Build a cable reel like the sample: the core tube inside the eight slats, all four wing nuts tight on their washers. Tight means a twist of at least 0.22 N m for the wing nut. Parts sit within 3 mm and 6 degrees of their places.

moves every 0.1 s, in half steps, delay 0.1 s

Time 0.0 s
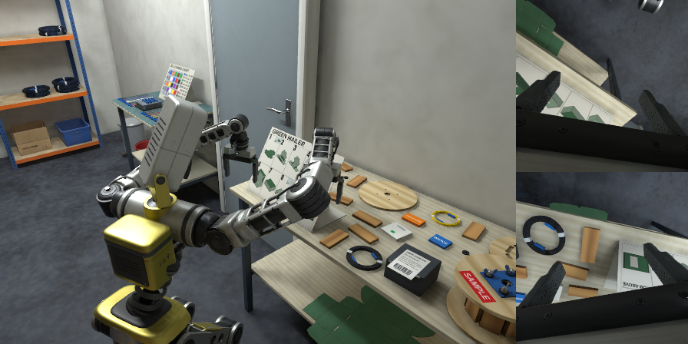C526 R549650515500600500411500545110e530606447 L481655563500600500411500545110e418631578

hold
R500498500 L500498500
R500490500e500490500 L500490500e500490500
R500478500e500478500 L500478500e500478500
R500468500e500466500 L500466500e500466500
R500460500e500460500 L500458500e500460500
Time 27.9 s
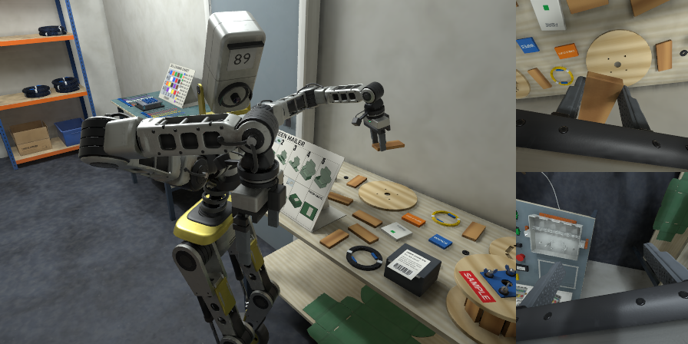C526 R501597392500600500544500590110e432553410 L612629570525597503480502598045e551593622

L498488444499532497500
L496490443499532497500
L496490443501532498500
L498490444502532497500
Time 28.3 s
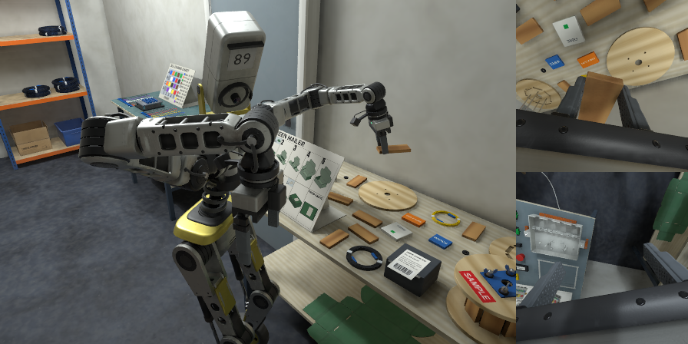C526 R501597392500600500544500590110e432553410 L612627558527596496505502600045e556593617

L499488442500530496500
L499488440499532497500
L497486441499532497500e521488471
L496488443499532497500e518486471
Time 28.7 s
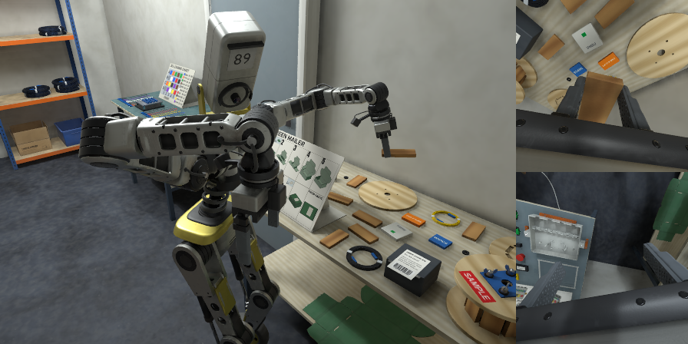C526 R501597392500600500544500590110e432553410 L612624545527596491528501596045e561592611

L495488445499532497500
L494488444499532497500
L487488446495530497500
L483494453495528497500
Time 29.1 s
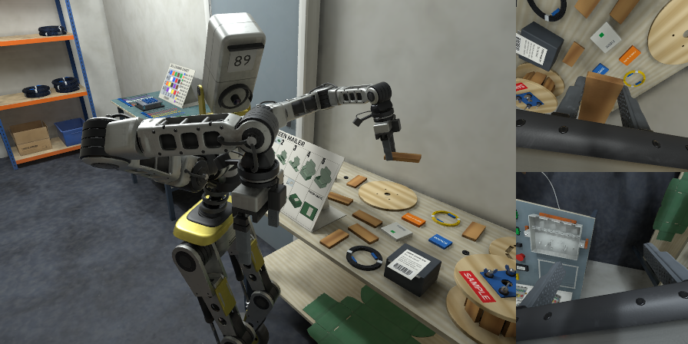C526 R501597392500600500544500590110e432554410 L610621533526595484550501587045e565589605

L487496472497518498500
hold
hold
hold
L500500500
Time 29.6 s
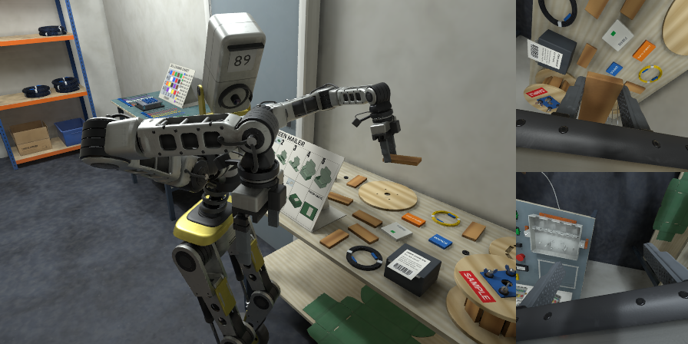C526 R501597392500600500544500590110e432554410 L608621528525594479559502581045e566589603

L498500496500502500500
L486502481496514500500
L471502464492524497500
L463502457491528496500
L462502456489530498500
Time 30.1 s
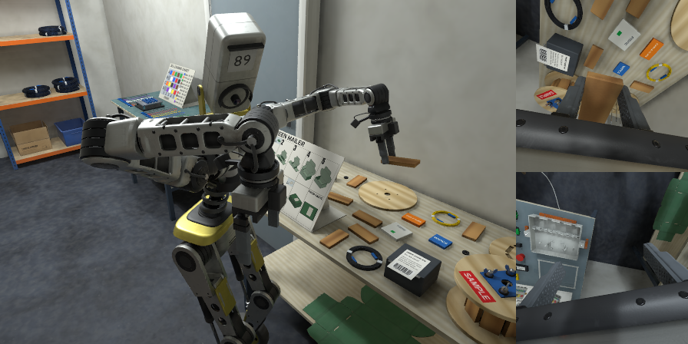C526 R501597392500600500544500590110e432554410 L605621525524594474566504575045e566590603

L464502456488532497500
L466502454488532497500
L463502454489530498500
L463502454489530498500e505500492
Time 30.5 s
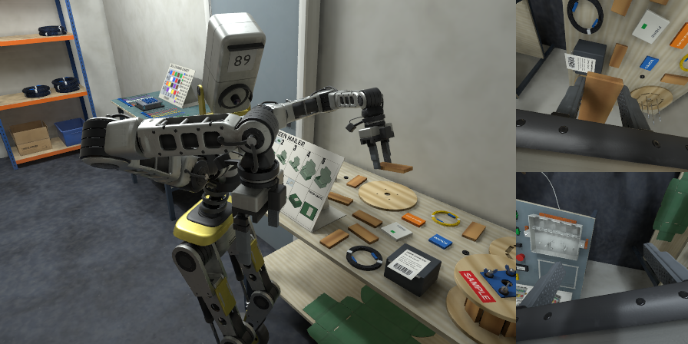C526 R501597392500600500544500590110e432554410 L597622515519590462582507557045e567592602

L463500454489530498500
L464500456488530497500
L463502457489530495500
L463500457491530496500
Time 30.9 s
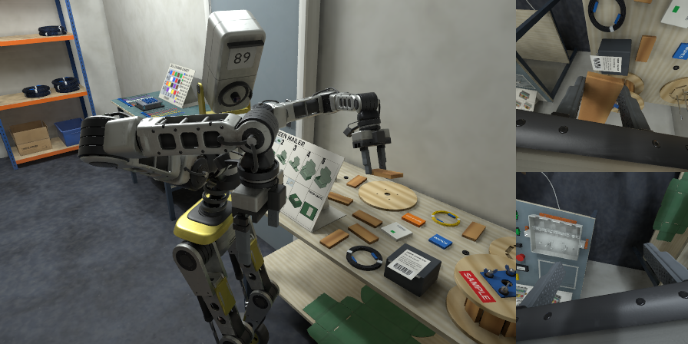C526 R501597392500600500544500590110e432553410 L589622505511587451592509537045e568593600

L462498456489530498500
L463498457489530498500
L461500458489530498500
L461500458488530497500
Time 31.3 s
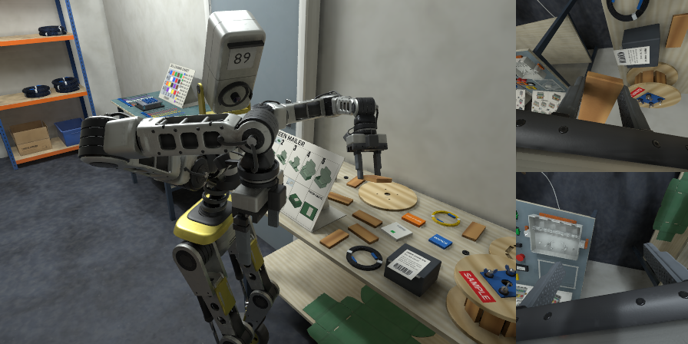C526 R501597392500600500544500590110e432553410 L581622496501583444598509515045e570595596

L462498456488530497500
L462498456489530498500e512504470
L463500454491530496500
L464500456489530495500
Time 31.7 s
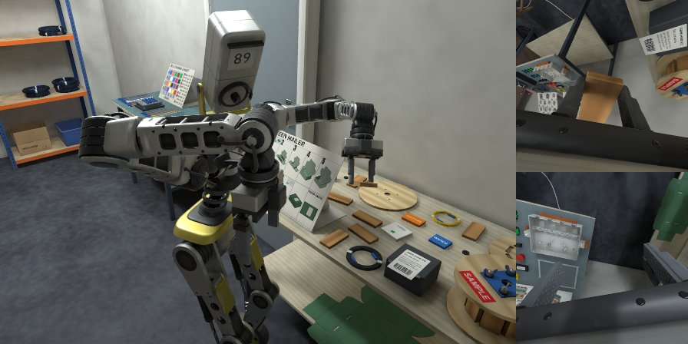C526 R501597392500600500544500590110e432553410 L572622487489578438599507492045e572597590

L463500457489530498500
L462500459489530498500
L467500462489526498500
L472500470492522497500
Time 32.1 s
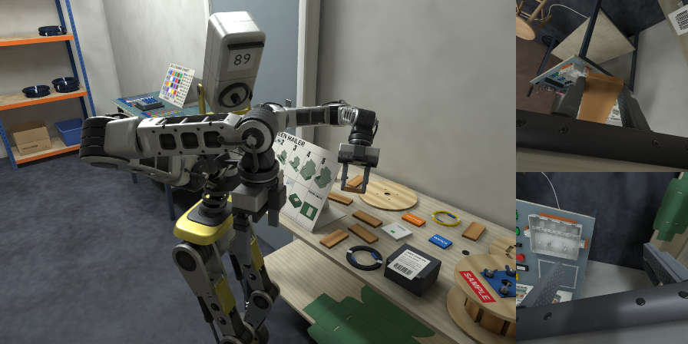C526 R501597392500600500544500590110e432553410 L564622477477574436595503469045e575600582

L480500480494516498500
L487498487496510500500
L494498494
L497500498500502500500
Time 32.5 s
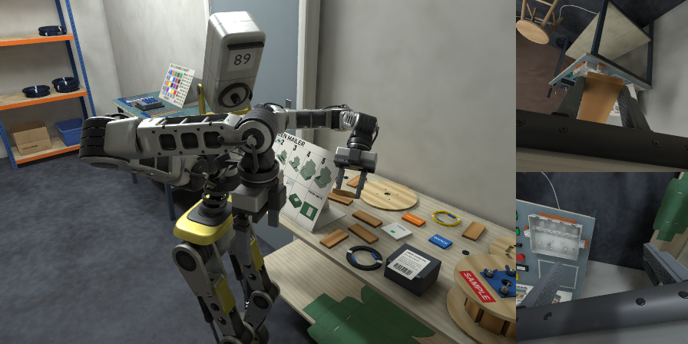C526 R501597392500600500544500590110e432553410 L560622473470571436590500457045e575602577

hold
hold
B500500499
B501500492
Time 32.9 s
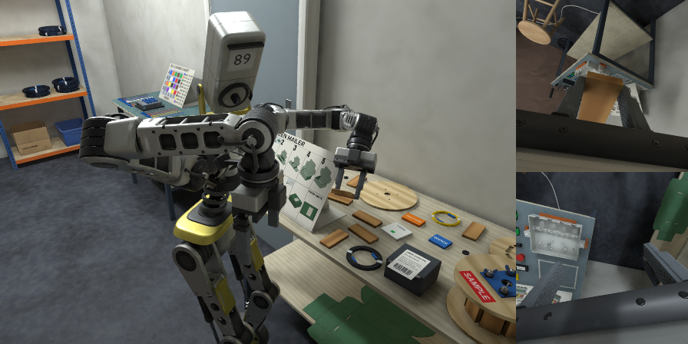C526 R501597392500600500544500590110e432553410 L559622472469571437590500456045e575602577

B502500478
L501500498 B503500462
R497500498 L499500497 B504500448
B505500438
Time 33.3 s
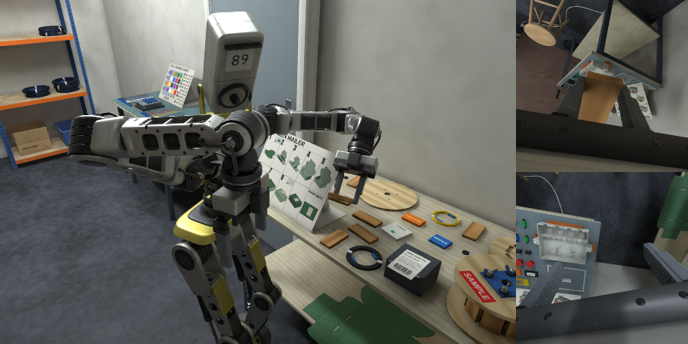C526 R491597389500600500551500586110e426553412 L556622464464571439586500449045e579602570

L498500499 B505499431
B505499428
B505500429
B505500435
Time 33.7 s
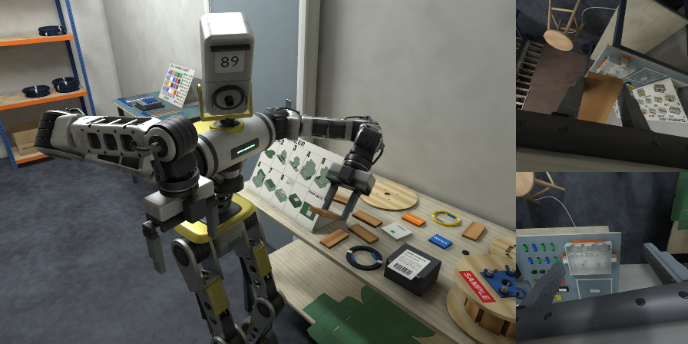C526 R465597386500600500567500574110e406553421 L544622446452571448574501433045e588602545

B504500444
B503500456
B502500470
R502500501 B501500486
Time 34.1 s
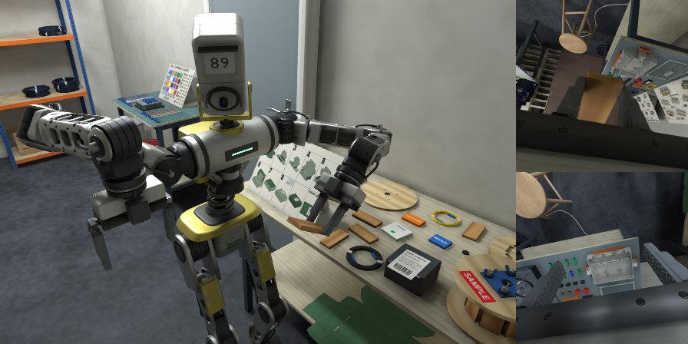C526 R445597387500600500578500563110e391553432 L533622434445571456563500422045e592602523

R504500500 L503500502
B501500501
hold
B501500500
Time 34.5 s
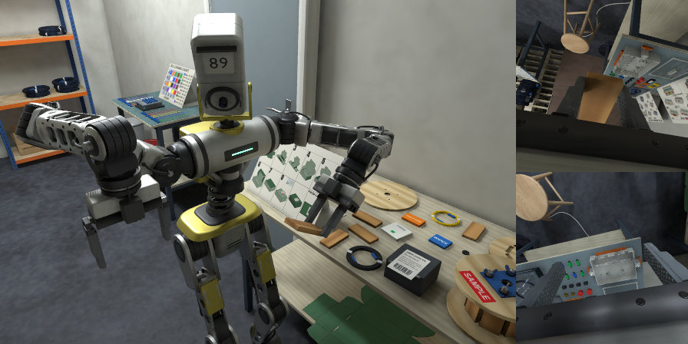C526 R444597387500600500579500562110e390553433 L532622433444571457562500421045e593602520

B502500500
hold
B503500500
B503500500
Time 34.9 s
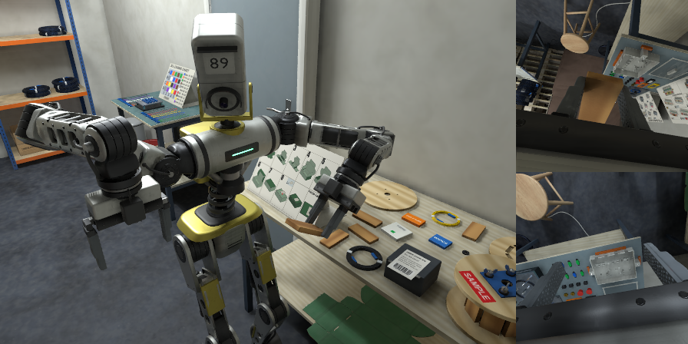C526 R445597386500600500579500562110e390553433 L533622433444571457562500421045e593602519

B503500500
B503500500
B504500500
B504500500
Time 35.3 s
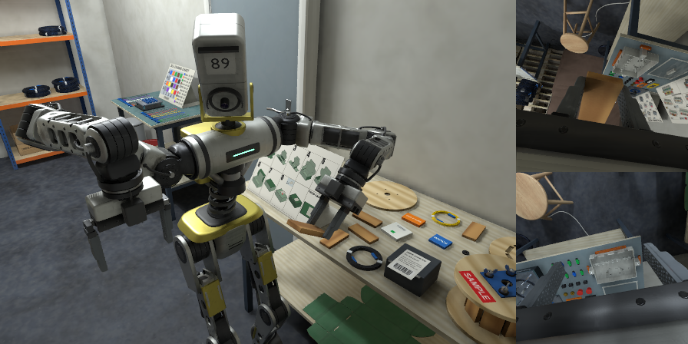C526 R446597385500600500579500562110e391553432 L534622432444571457562500421045e594602518

B504500500
B504500500
B505500500
B505500500
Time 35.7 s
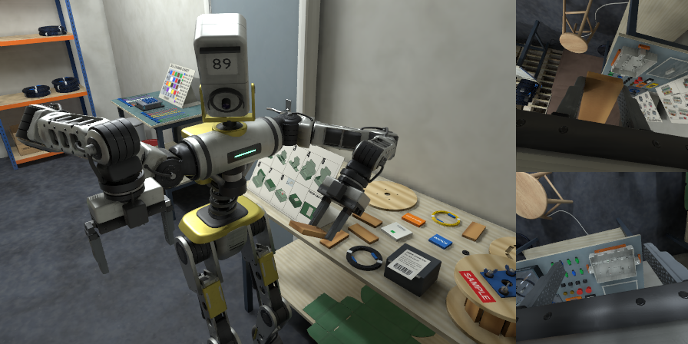C526 R447597384500600500579500562110e392553430 L535622430444571457562500421045e595602517

B505500500
B505500500
B505500500
B505500500
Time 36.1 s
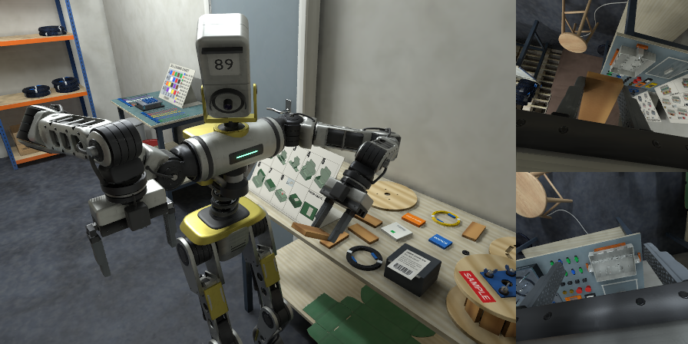C526 R448597382500600500579500562110e394553429 L536622428444571457562500421045e596602515

B506500500
B506500500
B506500500
B505500500
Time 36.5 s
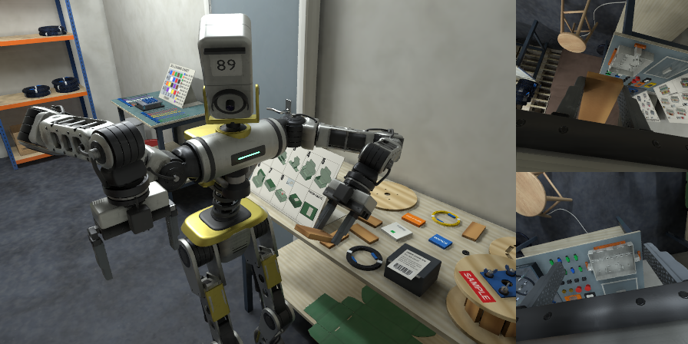C526 R450597380500600500579500562110e395553427 L538622426444571457562500421045e598602513

B505500500
B505500500
B506500500
B506500500
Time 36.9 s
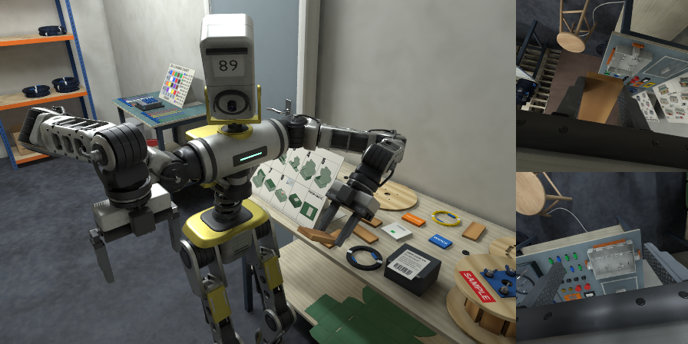C526 R451597378500600500579500562110e397553425 L539622425444571457562500421045e599602512

B505500500
B504500500
B504500500
B505500500
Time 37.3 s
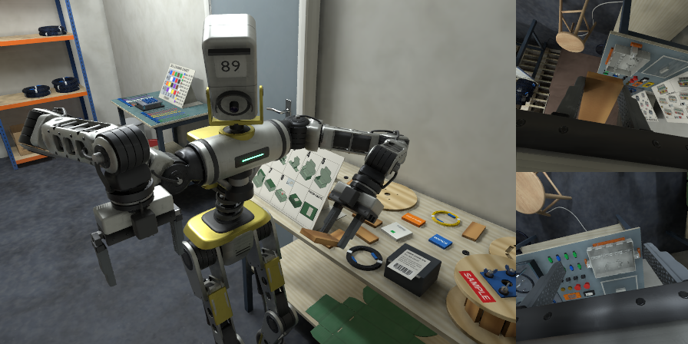C526 R452597377500600500579500562110e398553423 L540622423444571457562500421045e600602510

B505500500
B504500500
B503500500
B503500500
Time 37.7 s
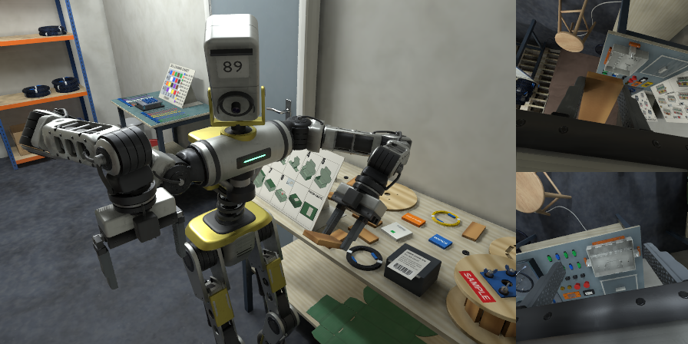C526 R453597375500600500579500562110e399553422 L542622421444571457562500421045e602602508

B503500500
B503500500
hold
B502500500
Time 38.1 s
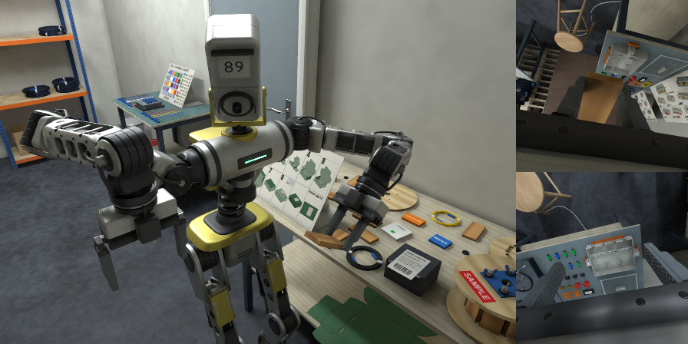C526 R454597374500600500579500562110e400553421 L542622421444571457562500421045e602602507

hold
B501500500
hold
B501500500
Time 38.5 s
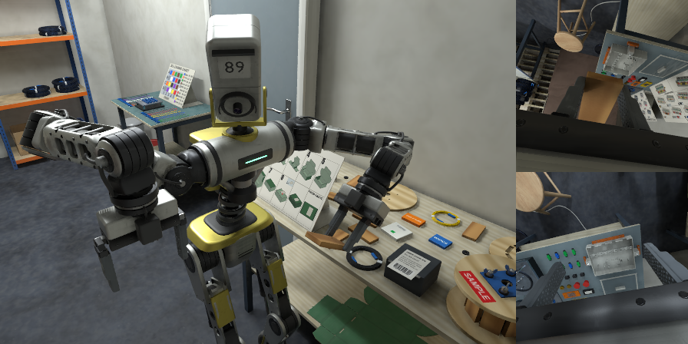C526 R454597374500600500579500562110e400553420 L543622420444571457562500421045e603602507

hold
B502500500
B503500500
B505500500
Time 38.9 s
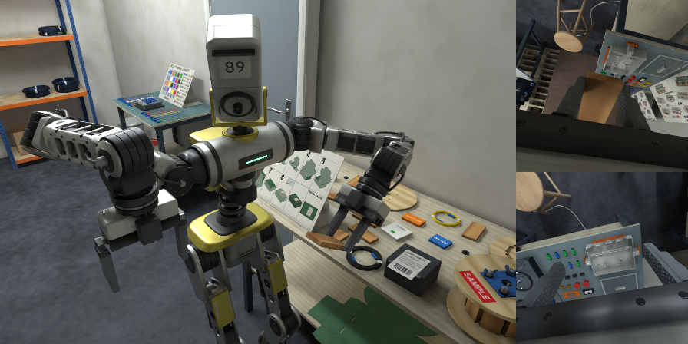C526 R455597373500600500579500562110e400553420 L543622420444571457562500421045e603602507

B506500500
B507500500
B508500500
B509500500
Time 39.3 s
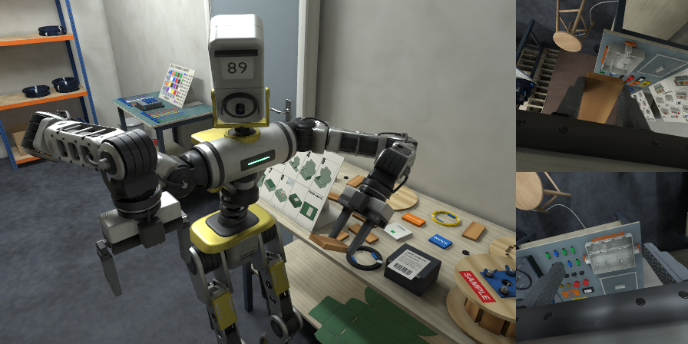C526 R456597371500600500579500562110e402553418 L545622418444571457562500421045e605602505

B510500500
B511500500
B511500500
B510500500
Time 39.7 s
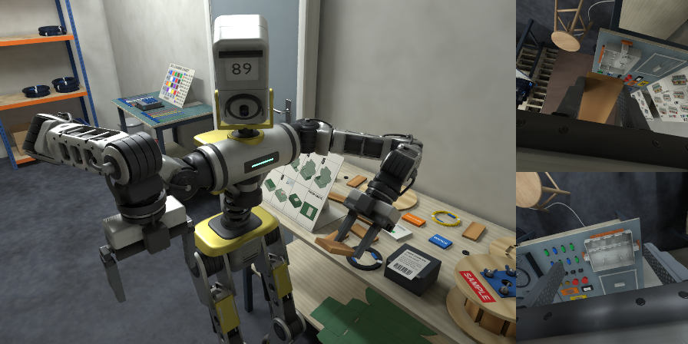C526 R459597368500600500579500562110e405553415 L547622414444571457562500421045e607602501

B510500501
B509500501
B509500500
B508500500
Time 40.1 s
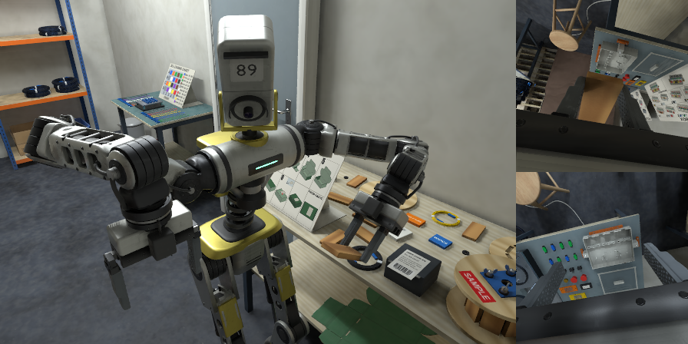C526 R462597364500600500579500562110e407553411 L550622411444571457562500421045e610602498

B507500500
B505500500
B503500500
B502500500
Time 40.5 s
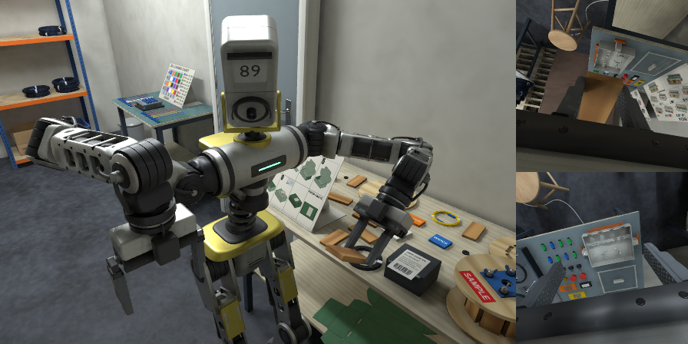C526 R464597362500600500579500562110e409553409 L552622409444571457562500421045e612602496

hold
B501500500
B502500500
B504500500
